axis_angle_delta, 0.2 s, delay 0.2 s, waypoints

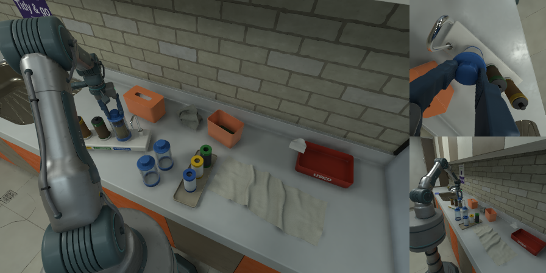R 436 476 213, 0 1 -100, -80 60 0, 40. Base. Camera 49 -263 901, 56 33 -76, 53 -85 1

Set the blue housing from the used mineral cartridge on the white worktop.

position: -0.3 -0.5 0.2; rotation: -0.03 0.03 1.00 15.5; gripper: 3.1
base: 0.0 0.0 0.0
